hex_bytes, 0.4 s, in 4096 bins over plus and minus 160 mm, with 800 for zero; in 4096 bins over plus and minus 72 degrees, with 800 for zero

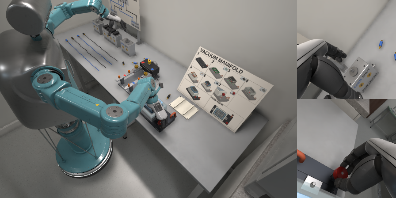R 53 771 490, 0 100 1, 52 0 -85, 21, tips 16 28 124, 22 66 126, 4 62 125. L -223 623 1135, 0 100 0, -89 0 -45, 96, tips 15 12 123, 21 -106 124, 4 -106 125. Base. Camera 1636, -1 77 64, 100 1 0

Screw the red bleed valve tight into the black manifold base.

7FB7F47F17FC8019E8BC27C972B83580A8B98347FD84E811800800800800800800000800800800800800800800800800800800800
